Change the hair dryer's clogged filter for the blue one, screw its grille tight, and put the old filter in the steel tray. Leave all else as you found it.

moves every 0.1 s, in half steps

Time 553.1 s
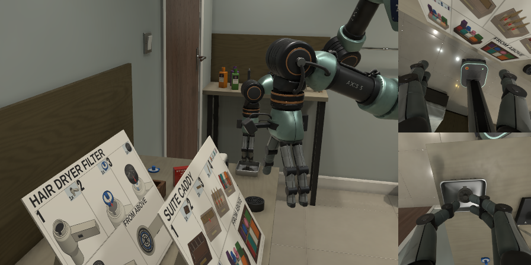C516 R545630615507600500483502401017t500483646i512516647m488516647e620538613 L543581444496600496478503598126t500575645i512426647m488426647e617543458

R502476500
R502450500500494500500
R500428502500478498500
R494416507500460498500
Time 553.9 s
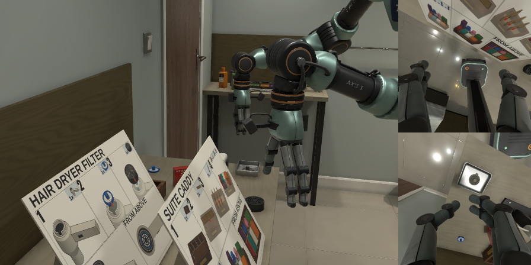C516 R535607622506600504531501405017t500483646i512516647m488516647e615526625 L543581444496600496478503598126t500575645i512426647m488426647e617543458

R465492529500478500500
R480496518500490500500
R492496508
hold
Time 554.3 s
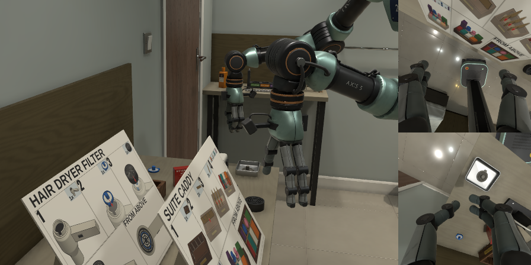C516 R530607626507600504538501408017t500483646i512516647m488516647e610527623 L543581444496600496478503598126t500575645i512426647m488426647e617543458

hold
hold
B501500501
B505495506
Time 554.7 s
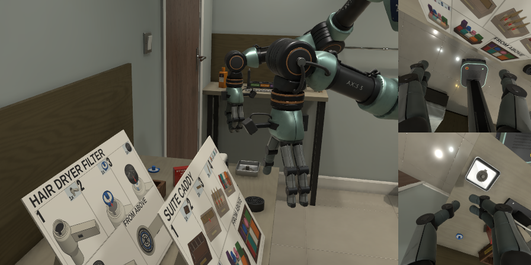C516 R530607626506600504538501408017t500483646i512516647m488516647e610527623 L543581443496600496478503598126t500575645i512426647m488426647e617543458

B514485515
B524475525
B532467533
B538461540
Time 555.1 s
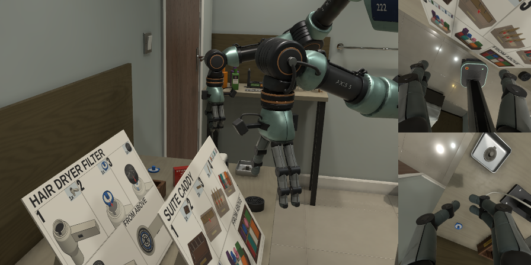C516 R508606623506600505546502411017t500483646i512516647m488516647e591527626 L536581442496600496470503595126t500575645i512426647m488426647e610543462

B542457544
B542457544
B539461541
B536465538
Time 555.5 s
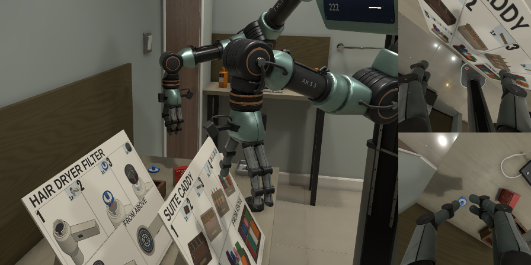C516 R472607616506600505557501418017t500483646i512516647m488516647e555527630 L523581441497600495458503591126t500575645i512426647m488426647e595543470

B528472531
B518481520
B509490510
hold
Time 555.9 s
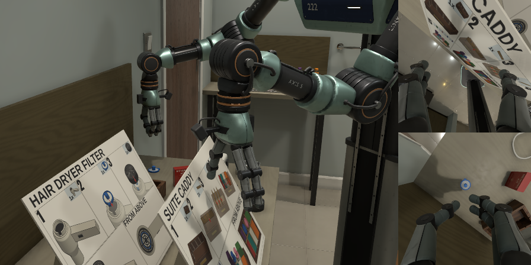C516 R458607611506600506561501421017t500483646i512516647m488516647e537527630 L518581439498600495453503588126t500575645i512426647m488426647e587544472

hold
hold
hold
hold
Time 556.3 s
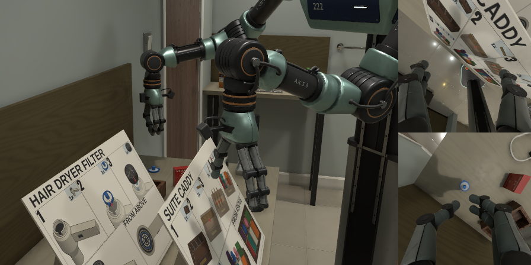C516 R460606611505600506561502421017t500483646i512516647m488516647e537527630 L520581439497600495453503588126t500575645i512426647m488426647e587543472

hold
hold
hold
hold
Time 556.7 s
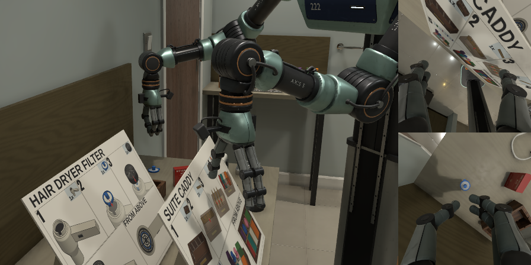C516 R459607611505600506561501421017t500483646i512516647m488516647e537527630 L519581439497600495453503588126t500575645i512426647m488426647e587543473

R507518499
R504544500500498500500
R504568502500496500500
R504578502499494502500
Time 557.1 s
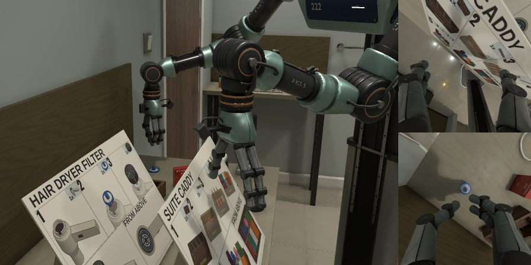C516 R460618612505600505563501422017t500483646i512516647m488516647e537531625 L519581439497600495453503588126t500575645i512426647m488426647e587543472

R504574500
R503556499501496503500
R504542500
R503528499502500501500
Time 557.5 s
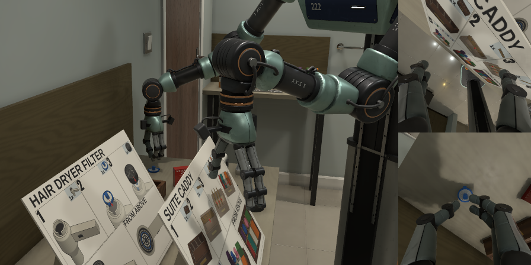C516 R460630612504600505565501424017t500483646i512516647m488516647e535536616 L519581439497600495453503588126t500575645i512426647m488426647e587543473

R501510498
hold
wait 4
R502496501
hold
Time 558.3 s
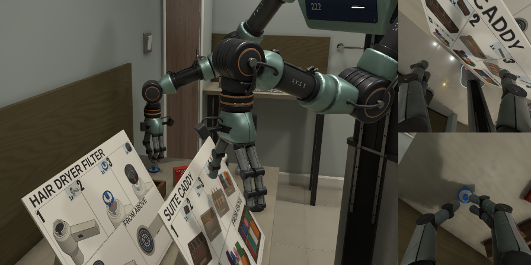C516 R460631612504600506564502423017t500483646i512516647m488516647e534536615 L519581439497600495453503588126t500575645i512426647m488426647e587543473

hold
hold
R504512500
R504524500
R501524498
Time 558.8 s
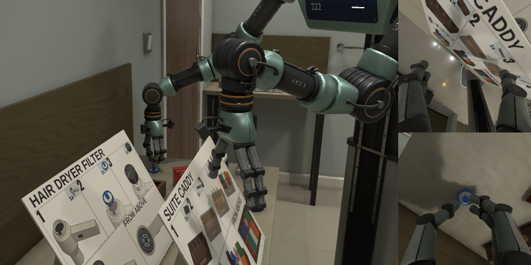C516 R460634612504600506564502423017t500483646i512516647m488516647e533537613 L519581439497600495453503588126t500575645i512426647m488426647e587543473

R501520498
R503516499500500500500
R504510500
R503504499
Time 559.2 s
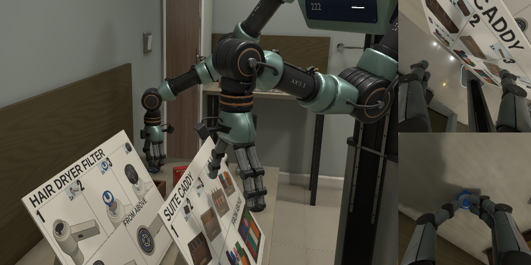C516 R460638612505600506564501423017t500483646i512516647m488516647e531537609 L519581439497600495453503588126t500575645i512426647m488426647e587543473

hold
hold
hold
Rt500506500i500495500m500495500
hold
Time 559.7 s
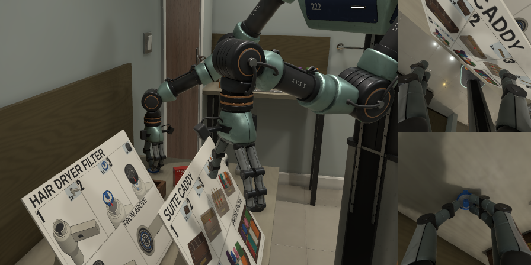C516 R460639612505600506564501423012t500485646i512514647m488515647e531537609 L519581439497600495453503588126t500575645i512426647m488426647e587543473

Rt500506500i500495500m500495500
Rt500506500i500494500m500495500
Rt500506500i500495500m500495500
Rt500501500i500494500m500494500
